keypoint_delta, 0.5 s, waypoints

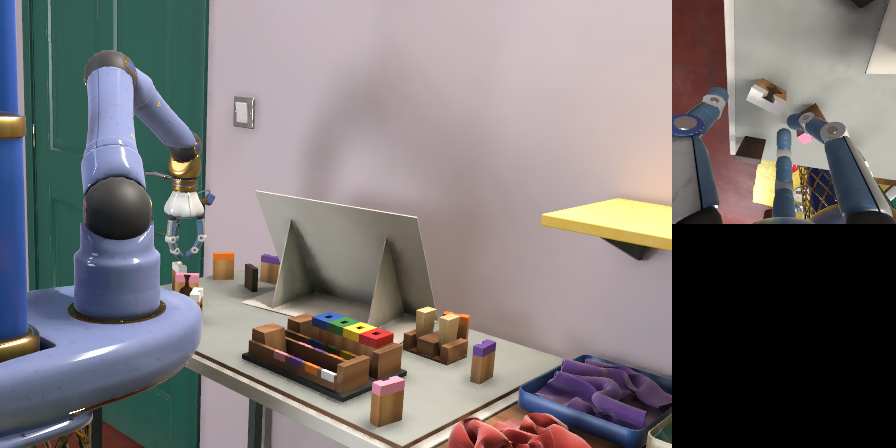R -337 455 1789, -1 100 3, 47 3 -88, 50, tips 0 -75 147, 11 7 147, -10 6 146. Base. Camera 574, 1 20 98, 100 -6 0

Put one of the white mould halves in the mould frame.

R504539502500501496496501504t500501500i500500500m500500500 B500500500
